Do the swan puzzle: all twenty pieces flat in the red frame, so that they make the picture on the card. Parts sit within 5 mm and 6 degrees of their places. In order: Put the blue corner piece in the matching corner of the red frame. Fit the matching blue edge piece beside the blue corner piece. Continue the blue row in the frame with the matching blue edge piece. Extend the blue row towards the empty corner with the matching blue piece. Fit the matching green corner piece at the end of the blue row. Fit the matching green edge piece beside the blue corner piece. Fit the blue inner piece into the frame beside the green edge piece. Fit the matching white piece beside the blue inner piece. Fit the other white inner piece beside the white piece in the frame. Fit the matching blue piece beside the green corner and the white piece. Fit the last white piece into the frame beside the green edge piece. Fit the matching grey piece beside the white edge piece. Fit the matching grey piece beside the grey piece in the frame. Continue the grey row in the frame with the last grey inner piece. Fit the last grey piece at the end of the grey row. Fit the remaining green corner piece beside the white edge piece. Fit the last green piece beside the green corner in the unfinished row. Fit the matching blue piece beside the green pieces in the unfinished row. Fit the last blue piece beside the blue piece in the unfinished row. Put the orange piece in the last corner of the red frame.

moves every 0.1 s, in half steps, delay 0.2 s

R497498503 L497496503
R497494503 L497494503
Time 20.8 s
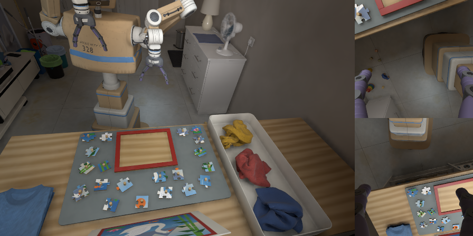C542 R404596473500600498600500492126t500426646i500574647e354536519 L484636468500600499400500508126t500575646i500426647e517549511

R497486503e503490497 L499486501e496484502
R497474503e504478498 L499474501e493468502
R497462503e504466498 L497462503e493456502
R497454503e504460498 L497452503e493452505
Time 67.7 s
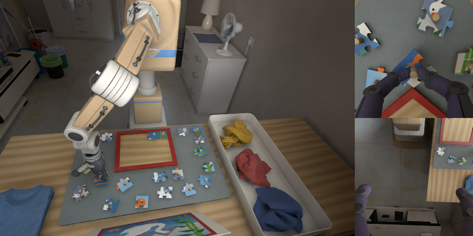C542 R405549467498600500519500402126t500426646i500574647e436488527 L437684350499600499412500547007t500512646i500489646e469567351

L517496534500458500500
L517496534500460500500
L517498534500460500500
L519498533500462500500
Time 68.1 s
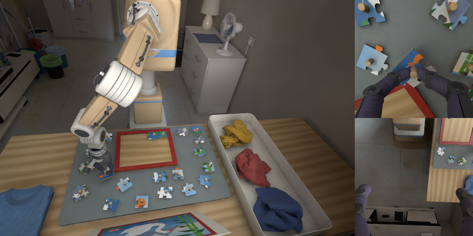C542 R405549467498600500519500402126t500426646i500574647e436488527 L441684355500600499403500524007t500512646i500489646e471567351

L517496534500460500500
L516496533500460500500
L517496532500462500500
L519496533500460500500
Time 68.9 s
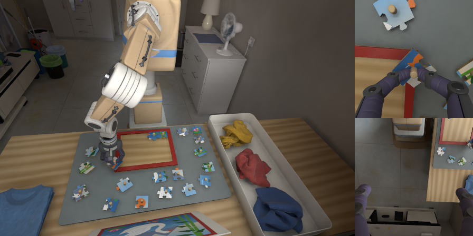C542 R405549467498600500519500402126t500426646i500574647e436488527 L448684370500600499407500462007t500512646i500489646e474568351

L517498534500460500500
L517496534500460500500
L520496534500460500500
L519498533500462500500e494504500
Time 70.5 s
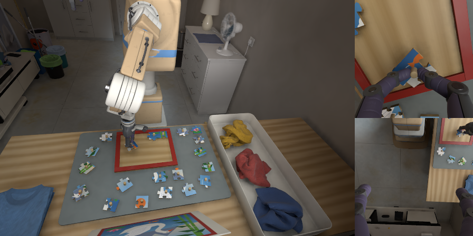C542 R405549467498600500519500402126t500426646i500574647e436489527 L462684397501600500498500400007t500512646i500489646e473576353

L519498536500460500500e492516506
L520496534500460500500
L516496533500460500500
L517498532500462500500
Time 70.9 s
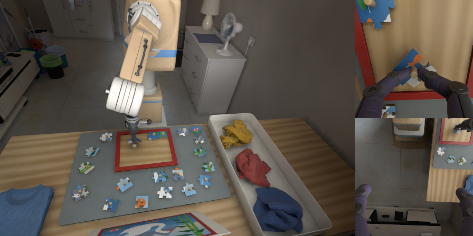C542 R405549467498600500519500402126t500426646i500574647e436489527 L465684404501600500527500404007t500512646i500489646e471580355

L519498533500462500500
L517498532500462500500
L517498534500460500500
L517496534500460500500
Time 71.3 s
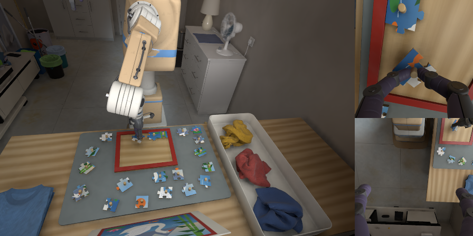C542 R405549467498600500519500402126t500426646i500574647e436489527 L469684410501600501553500415007t500512646i500489646e471585357

L517496534499462501500e498524511
L516496530499464501500
L514498526500470500500
L511500518500478500500
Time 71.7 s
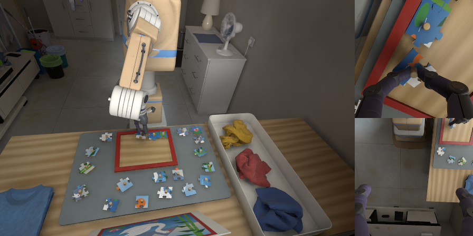C542 R405549467498600500519500402126t500426646i500574647e436489527 L472684417500600501574500433007t500512646i500489646e471590360

L508502512500486500500
L503504508
L502506504
L501510501
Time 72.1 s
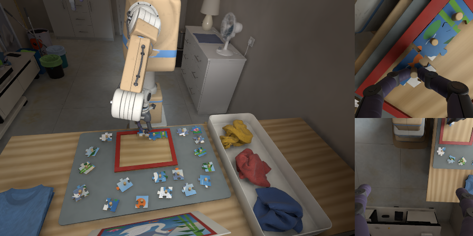C542 R405549467498600500519500402126t500426646i500574647e436489527 L474685420501600501583500445007t500512646i500489646e472592361

L501512501
L500512503
L500510503
L500510503
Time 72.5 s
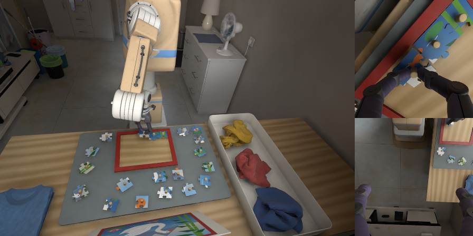C542 R405549467498600500519500402126t500426646i500574647e436489527 L474687420501600501583500445007t500512646i500489646e472593362

L501508501
L501506501
hold
L500500503
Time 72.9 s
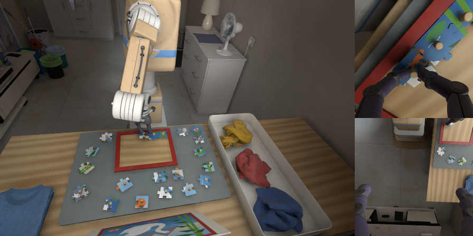C542 R405549467498600500519500402126t500426646i500574647e436489527 L473690420501600501583500445007t500512646i500489646e472594363

hold
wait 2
L503498503
L503500503
hold
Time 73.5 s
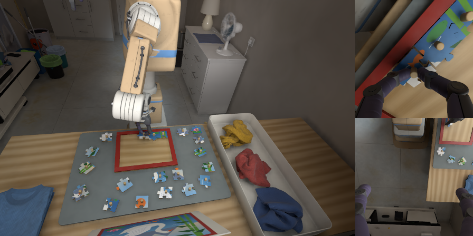C542 R405549467498600500519500402126t500426646i500574647e436489527 L473690420501600501583500445007t500512646i500489646e472595363

L503500503
hold
hold
hold
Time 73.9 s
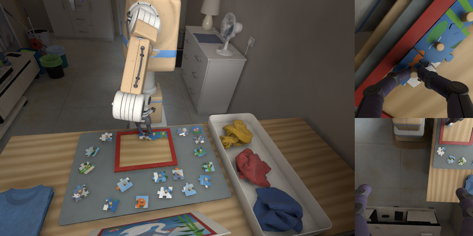C542 R405549467498600500519500402126t500426646i500574647e436489527 L474691420501600501583500445007t500512646i500489646e472595363

hold
L501498501
L501500501
L501502501
L502504504
L503504503
L501504501
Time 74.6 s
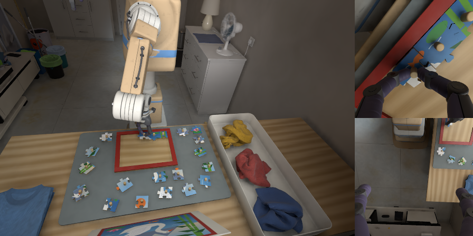C542 R405549467498600500519500402126t500426646i500574647e436489527 L474691420501600501583500445007t500512646i500489646e472595363

L501504501
hold
hold
hold
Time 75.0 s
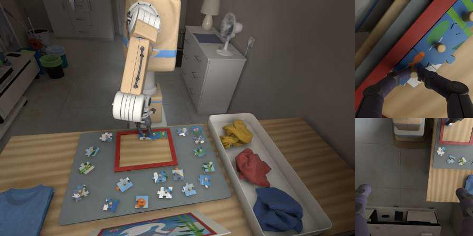C542 R405549467498600500519500402126t500426646i500574647e436489527 L474693420501600501583500445007t500512646i500489646e472596364

Lt500496498i500506498
Lt500499500i500501500
Lt500502500i500498500
Lt500504500i500496500
Lt500510500i500490500
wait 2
Lt500501500
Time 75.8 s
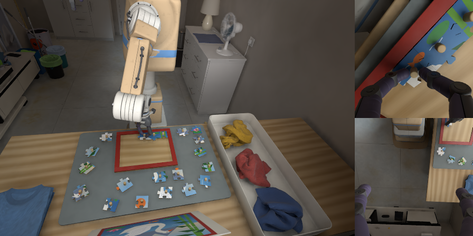C542 R405549467498600500519500402126t500426646i500574647e436489527 L474693420501600501583500445021t500520646i500482647e472596364

L500496503
L500494503
L501488501
L501482501
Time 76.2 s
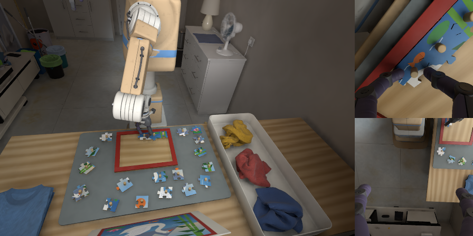C542 R405549467498600500519500402126t500426646i500574647e436489527 L473692420501600501583500445028t500523646i500478647e472596364

L501474501
L501468501
L501470501
L501478501
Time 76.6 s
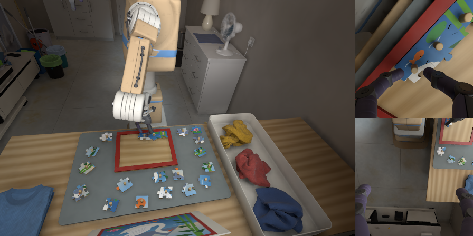C542 R405549467498600500519500402126t500426646i500574647e436489527 L474688420501600501583500445028t500523646i500478647e472593362

L501484501
hold
hold
hold
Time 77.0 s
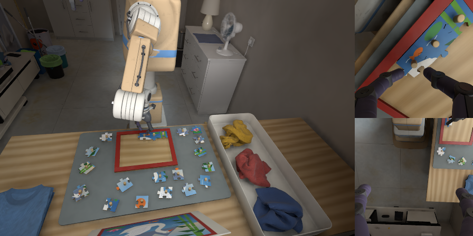C542 R405549467498600500519500402126t500426646i500574647e436489527 L474685420501600501583500445028t500523646i500478647e473592361

hold
L501498496500504500500
L499498489500510500500
L494498473500516500500e498474485
L492498461500524500500
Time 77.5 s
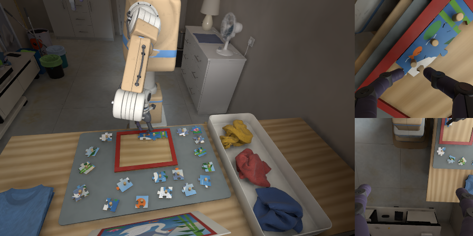C542 R405549467498600500519500402126t500426646i500574647e436489527 L473685419501600501582500442028t500523646i500478647e473591361

L489496447500532500500
L488496441500536500500
L487496437500538500500
L487498437499538501500
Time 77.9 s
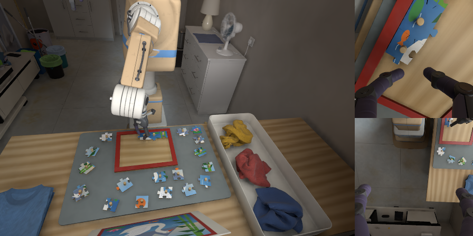C542 R405549467498600500519500402126t500426646i500574647e436489527 L471685408501600501568500426028t500523646i500478647e474583356

L487498440499536501500
L485498438500538500500
L485498438500538500500
L487498440500536500500
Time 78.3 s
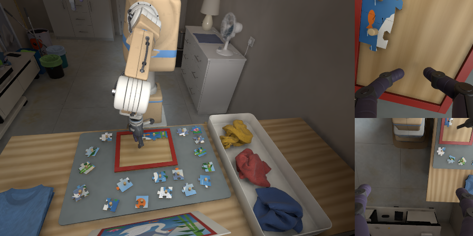C542 R405549467498600500519500402126t500426646i500574647e436489527 L468685395501600501545500410028t500523646i500478647e478574352

L485498438500536500500
L484498440500538500500
L485496441500538500500
L487496440499536501500
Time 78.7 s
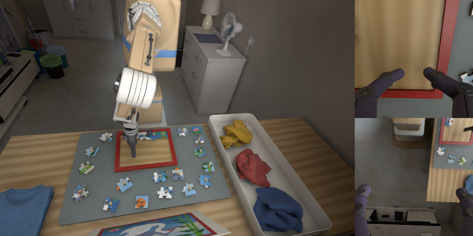C542 R405549467498600500519500402126t500426646i500574647e436489527 L465685381501600501519501402028t500523646i500478647e481568351

L485498438499536501500
L487498440499538499500
L487496440499538499500
L487496440499536501500
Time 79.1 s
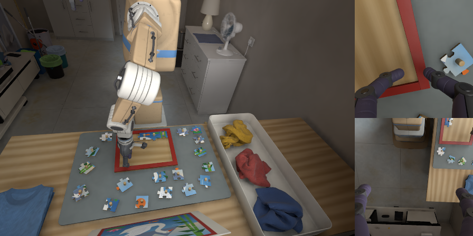C542 R405549467498600500519500402126t500426646i500574647e436489527 L462685368501600500491501400028t500523646i500478647e482565350

L487496437499536501500
L485496438500538500500
L485496438500538500500
L485496438500538500500
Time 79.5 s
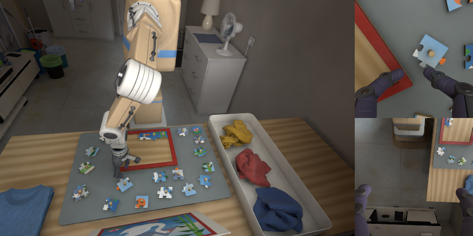C542 R405549467498600500519500402126t500426646i500574647e436489527 L459685354501600500465501406028t500523646i500478647e482563350

L487496440497536500500
L485496438497538500500
L487496440500538500500
L488496441500536500500
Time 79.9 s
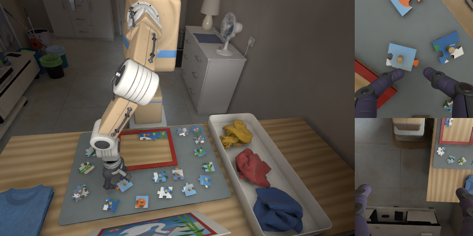C542 R405549467498600500519500402126t500426646i500574647e436489527 L456685341501600500441500419028t500523646i500478647e480565350

L487496445499532501500
L490498454497530500500e470512503
L494500468497520500500
L496502480499512501500
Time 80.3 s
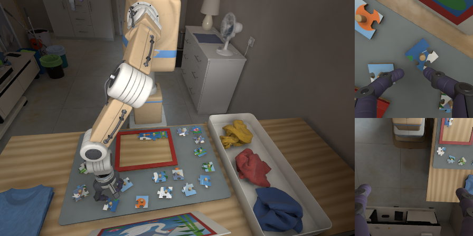C542 R405549467498600500519500402126t500426646i500574647e436489527 L453685329501600500423501436028t500522646i500477647e475567350

L501510493500506500500
L501516499
L503520503
L503520503
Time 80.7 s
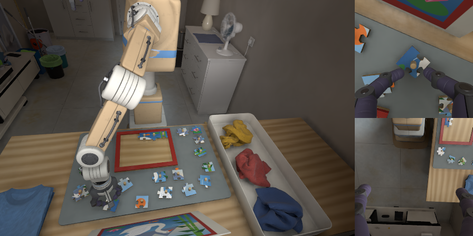C542 R405549467498600500519500402126t500426646i500574647e436489527 L452688326501600500419501441028t500522646i500478647e472570351

L502518504
L500516503
L500512503
L501508501
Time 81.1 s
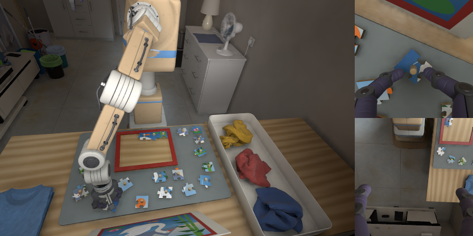C542 R405549467498600500519500402126t500426646i500574647e436489527 L452693326501600500420501441028t500523646i500478647e470574353

hold
hold
hold
hold
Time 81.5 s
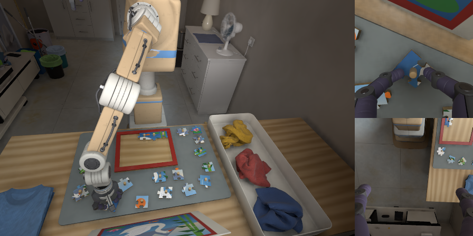C542 R405549467498600500519500402126t500426646i500574647e436489527 L452694325501600500420500441028t500523646i500478647e469576353

L502498504
L502500507t500495500i500505500
hold
Lt500495500i500505500
Lt500495500i500505500
Lt500495500i500505500
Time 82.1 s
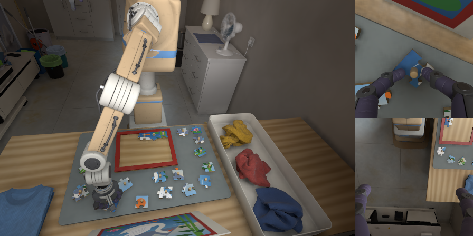C542 R405549467498600500519500402126t500426646i500574647e436489527 L452695326501600500420500441020t500518646i500481647e469576353

Lt500495500i500505500
Lt500495500i500505500
Lt500495500i500506500
Lt500498499i500504498
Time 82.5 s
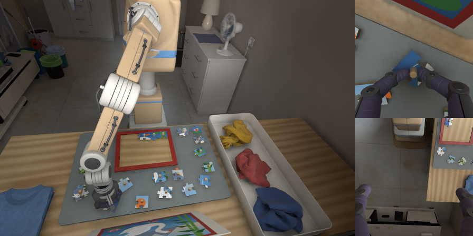C542 R405549467498600500519500402126t500426646i500574647e436489527 L452695326501600500420500441009t500512646i500486647e469576353

Lt500495497i500509496
Lt500491495i500514493
Li500513494
hold
hold
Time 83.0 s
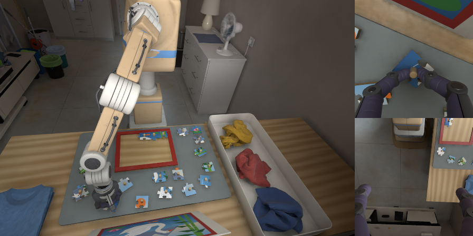C542 R405549467498600500519500402126t500426646i500574647e436489527 L452695326501600500420500441007t500511646i500488646e469576353

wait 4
L500486503
L502474504
L503460503
L503454503
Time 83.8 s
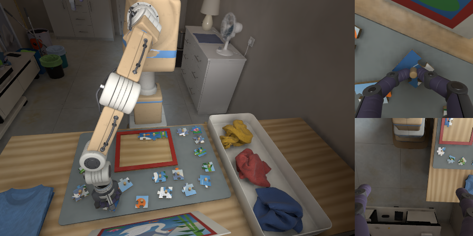C542 R405549467498600500519500402126t500426646i500574647e436489527 L452693326501600500420500440007t500511646i500488646e469575353

L503458508500496500500
L502466518500492500500
L505480531500484500500
L505492542500476500500
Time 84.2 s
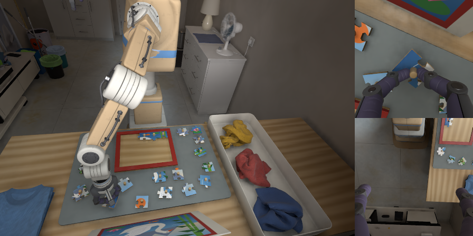C542 R405549467498600500519500402126t500426646i500574647e436489527 L452685327501600499421500438007t500511646i500488646e475567350

L506496554500468500500
L508498560500464500500
L509498562501464501500
L509496565503462500500
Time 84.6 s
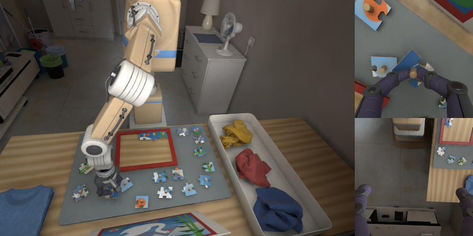C542 R405549467498600500519500402126t500426646i500574647e436489527 L453684338501600499436500423007t500511646i500488646e479565350

L509496565503462500500
L506496565500462500500
L508496563500464500500
L509496565500464500500
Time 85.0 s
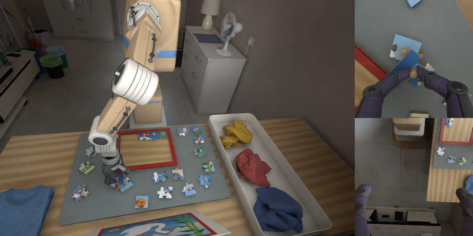C542 R405549467498600500519500402126t500426646i500574647e436489527 L455684351501600500460500409007t500511646i500488646e481564350

L508496563500462500500
L508498563503462500500
L508498566503462500500
L509498565500464500500
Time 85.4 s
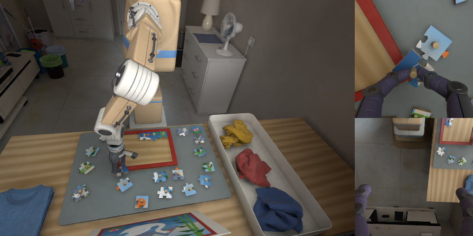C542 R405549467498600500519500402126t500426646i500574647e436489527 L456684364501600500486500401007t500511646i500488646e481565350

L509498565500462500500
L508498563500462500500
L508498563500464500500
L508496563500464500500e478520504
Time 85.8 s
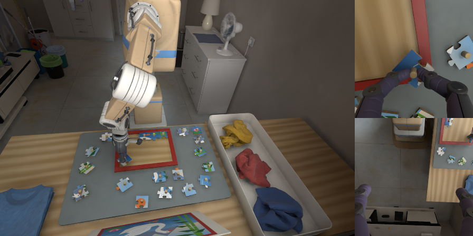C542 R405549467498600500519500402126t500426646i500574647e436489527 L457684377501600500513500401007t500511646i500488646e479568351

L509496562500464500500
L506496562500462500500
L509496565501462499500
L509496565500462500500
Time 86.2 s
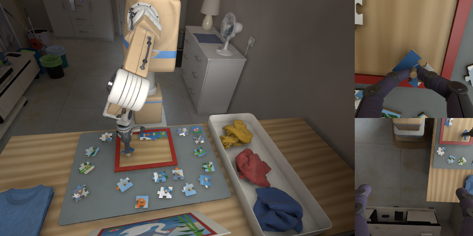C542 R405549467498600500519500402126t500426646i500574647e436490527 L459684390501600500539500408007t500511646i500488646e474573352

L509498565500462500500
L508498566500462500500
L508498566500462500500
L508498563500464500500
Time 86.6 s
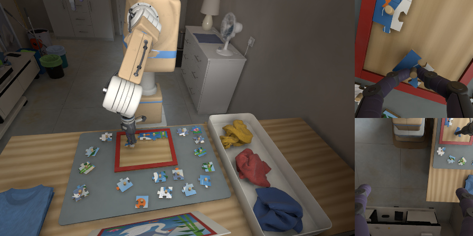C542 R405549467498600500519500402126t500426646i500574647e436490527 L460684403501600501563500422007t500511646i500488646e469581355

L507496558500466500500
L505496548500470500500
L506498535499478499500
L506502524499486499500
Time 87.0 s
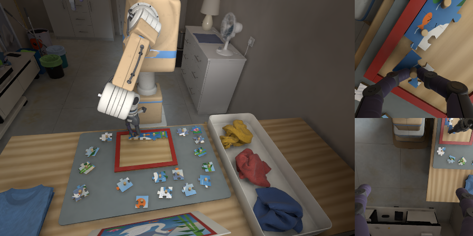C542 R405549467498600500519500402126t500426646i500574647e436490527 L461684415500600501580501440007t500511646i500488646e462589361

L502506513
L500508506
L501510501
L501510501
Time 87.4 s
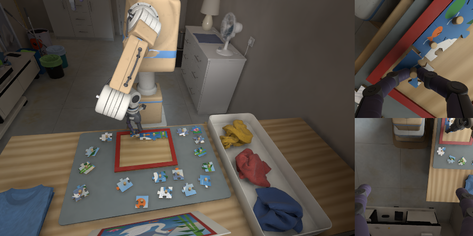C542 R405549467498600500519500402126t500426646i500574647e436490527 L461685418501600501583500445007t500511646i500488646e460593363

L501510501
L501512501
L501512501
L501508501
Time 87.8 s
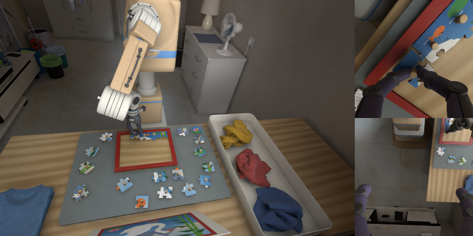C542 R405549467498600500519500402126t500426646i500574647e436490527 L461688418501600500583500444007t500511646i500488646e461594364

L502504504
L502502504
hold
hold
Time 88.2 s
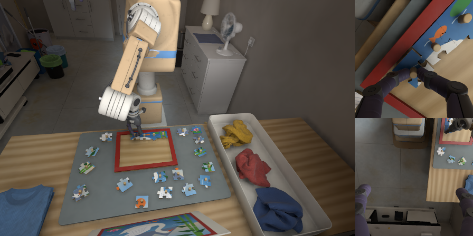C542 R405549467498600500519500402126t500426646i500574647e436490527 L461690418501600501583500444007t500511646i500488646e462594364

hold
L502500504
hold
L502500504
hold
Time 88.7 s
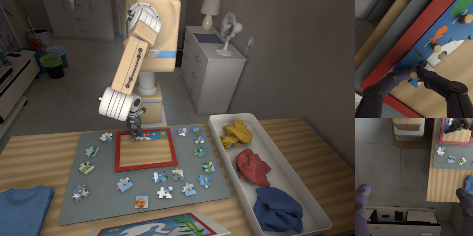C542 R405549467498600500519500402126t500426646i500574647e436490527 L461691418501600501583500444007t500511646i500488646e462595364

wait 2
L501498501
hold
L501500501
L501502501
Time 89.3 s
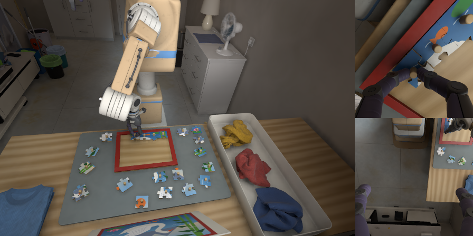C542 R405549467498600500519500402126t500426646i500574647e436490527 L461691418501600501583500445007t500511646i500488646e462595364

hold
L502500504
hold
hold
